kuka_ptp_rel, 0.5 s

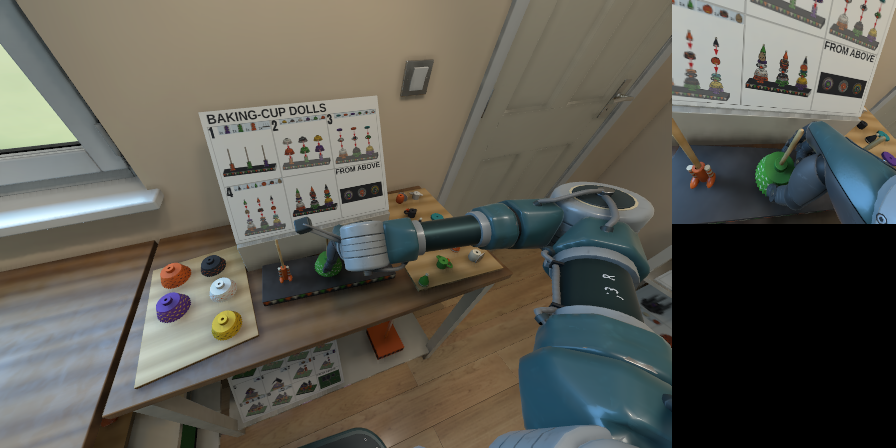R joints 92 55 -101 135 -138 78 -62, 477 -93 834, 14 31 -94, 91 -41 0, 32, tips 15 14 125, 15 77 125, 6 44 66, -10 42 59, -21 41 54. Torso joints 552. Base. Head -14 43. Camera 133 -24 1278, 71 -18 -68, -25 -97 0

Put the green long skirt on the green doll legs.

PTP_REL {A1 0.01, A2 -0.04, A3 0.00, A4 0.02, A5 0.00, A6 0.05, A7 0.03}
GRIP(36.4)
SET_thumb({thumb_x 0.5, thumb_y -9.4, thumb_z 0.7})
SET_index({index_x 0.0, index_y 8.7, index_z 0.4})
